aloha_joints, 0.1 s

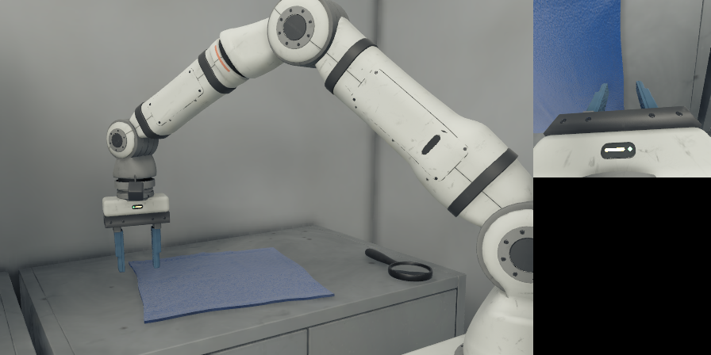R joints -31 42 79 0 59 42, 598 328 51, -1 -1 -100, 18 98 -1, 50. Torso joints 493. Camera -329 601 337, 85 -50 -14, -51 -86 -1
[-0.548, 0.734, 1.384, -0.001, 1.031, 0.734, 0.45, 0.493]

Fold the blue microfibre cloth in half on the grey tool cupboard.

[-0.548, 0.735, 1.384, -0.001, 1.031, 0.734, 0.42, 0.493]
